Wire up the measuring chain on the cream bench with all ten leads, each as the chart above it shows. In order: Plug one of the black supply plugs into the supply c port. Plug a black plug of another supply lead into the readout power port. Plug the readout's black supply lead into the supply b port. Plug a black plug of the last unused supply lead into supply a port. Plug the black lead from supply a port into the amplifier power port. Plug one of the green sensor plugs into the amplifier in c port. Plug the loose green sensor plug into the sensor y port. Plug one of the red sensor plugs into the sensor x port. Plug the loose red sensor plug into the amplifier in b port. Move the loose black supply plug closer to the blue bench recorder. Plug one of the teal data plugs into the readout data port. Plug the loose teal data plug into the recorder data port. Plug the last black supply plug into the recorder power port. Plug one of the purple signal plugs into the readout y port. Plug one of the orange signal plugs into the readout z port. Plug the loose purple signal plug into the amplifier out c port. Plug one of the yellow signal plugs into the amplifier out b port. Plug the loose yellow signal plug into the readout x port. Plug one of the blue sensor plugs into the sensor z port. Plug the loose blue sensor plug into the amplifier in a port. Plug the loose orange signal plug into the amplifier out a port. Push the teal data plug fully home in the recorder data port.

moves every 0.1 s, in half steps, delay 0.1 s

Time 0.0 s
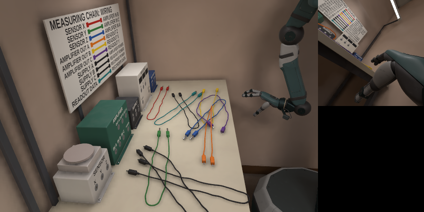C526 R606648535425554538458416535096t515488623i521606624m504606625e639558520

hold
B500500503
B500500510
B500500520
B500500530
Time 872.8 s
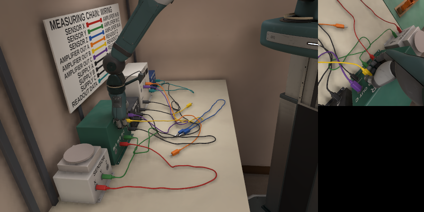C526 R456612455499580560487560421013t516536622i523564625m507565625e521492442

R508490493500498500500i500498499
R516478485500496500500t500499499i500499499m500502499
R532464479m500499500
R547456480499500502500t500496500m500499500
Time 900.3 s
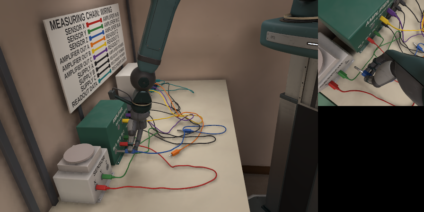C526 R465618408472575440511565575008t514535624i523558625m506558625e523484423

R483554490498508499500t505523491
R489546499
R495536502
R497522503t505518494i498489496m500493497
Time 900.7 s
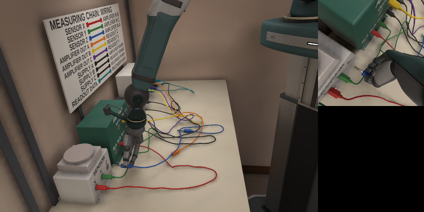C526 R462628406470575441514565575008t514535624i523558625m506558625e521495422

Rt504515495i499490496m500495498
hold
hold
R492500503
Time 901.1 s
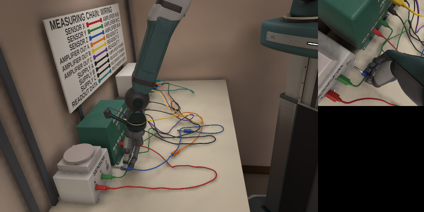C526 R462629407470575441514565575009t514534624i525557625m507559625e521496422

R484498506500498500500t505522491i497487494m499491495
Rt504526489i497486495m499488494
hold
hold
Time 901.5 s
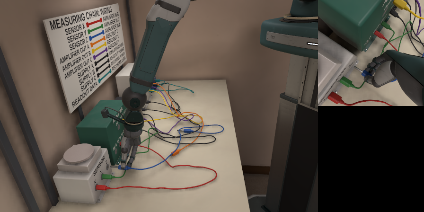C526 R460629408470575441513565575008t514535624i525557625m507558624e521497423

R496500500
R491500500
R488500501
R490500502
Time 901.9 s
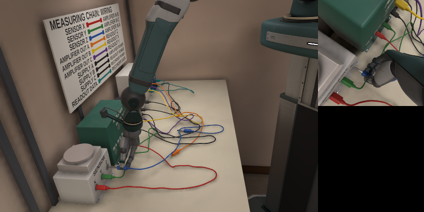C526 R458629408470575441513565575008t514535624i525557625m507558625e521498423

R492500503
R493500501
R491500500
R488500501
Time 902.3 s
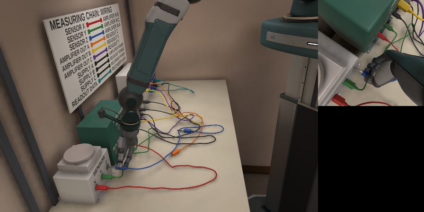C526 R456629408470575441513565575008t514535624i525557626m507558625e521499424

R488498501t504530487i495484493m499486493
Rt505533484i495482492m498484492
R497500501t505536482i495480491m498483491
Rt505534484i497481492m499484492
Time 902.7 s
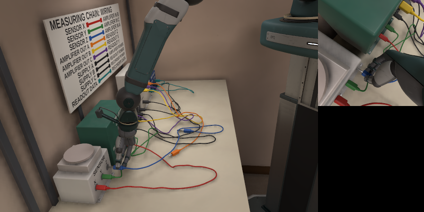C526 R455629408470575441513565575008t513535624i521558626m504558624e521500424

Rt505527489i500484494m501488494
R500500500t505526489
Rt504529488i497484494m500486494
Rt505532485i496482492m499484492
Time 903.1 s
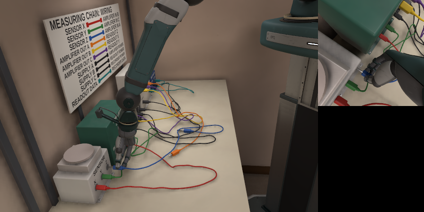C526 R455629408470575441513565575008t514535624i524557626m506558625e521500424

Rt504531487i496483493m499485493
Rt504529487m499486493
R500500500500500500500t504527489i498484494m500487494
R491500500
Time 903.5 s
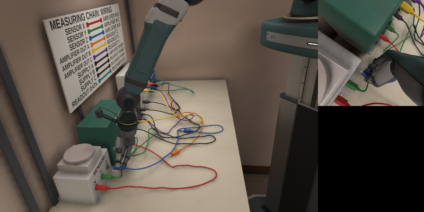C526 R455629408470575441513565575008t514535624i523558626m505558625e521500424

R475498502500502500500
R471496502t505531486i497482492m500485492
Rt506535483i496480491m500483491
Rt507538481i495479490m499482490
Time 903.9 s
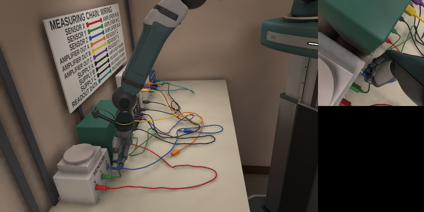C526 R452629409470575441515565575007t513535624i523557626m508557625e521502424

hold
Rm495482491
R486496498i491480492
R481494498
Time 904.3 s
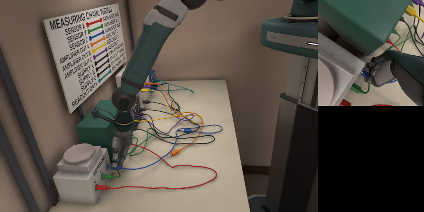C526 R452629409470575441515565575007t513534624i529556626m508557625e521503424

R481494498
Rt508539480i492479490m497481490
hold
hold
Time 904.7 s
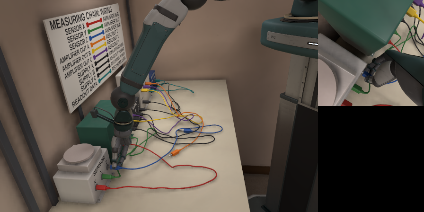C526 R451629409470575441515565575007t511535624i525557626m504557625e521503425

hold
R484496497
R481496498
R481496498
R484498497
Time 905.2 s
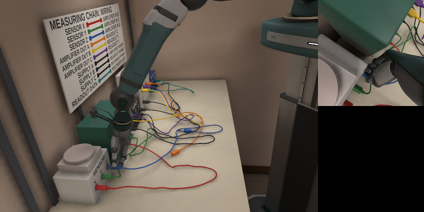C526 R450629409470575441515565575007t510535624i524557626m504557625e521504425

hold
hold
R484498497
R481498498
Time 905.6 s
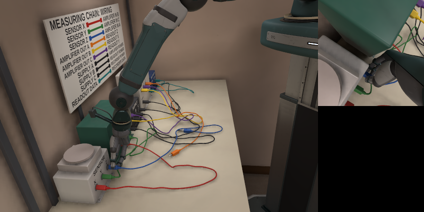C526 R449629409470575441515565575007t510535624i524557626m504557625e521504425

hold
R486498496
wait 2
R485498495
R482498496
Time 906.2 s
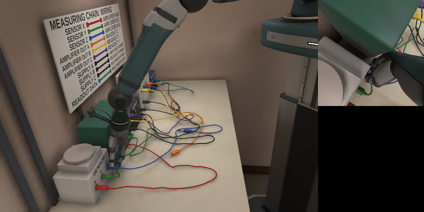C526 R449629409470575441515565575007t510535624i524557626m504557625e521505425

hold
hold
R493500497
R503500499
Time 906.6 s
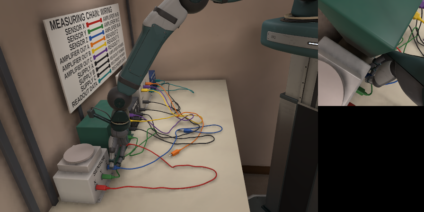C526 R449629409470575441515565575007t510535624i524557626m504557625e521505425

R503500499
R503502499499500502500
hold
R501500498
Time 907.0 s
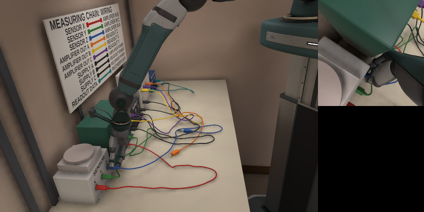C526 R449629409469575441514565575007t511534624i525557626m504557625e521504425

Rt508538482
R500500500500500500500t507529488i496485493m501487493
Rt505510497i499499498m502499498
Rt504495500i500508499m502508500
Rt504493500i500509499m502509500
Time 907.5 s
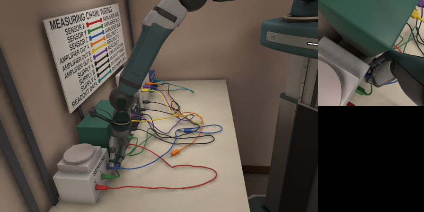C526 R449629409469575441514565575011t513533624i524560625m506560625e521504425

R499500502t504493501i500508500m501508501
Rt501496500i500503500m501506501
Rt500499500
hold
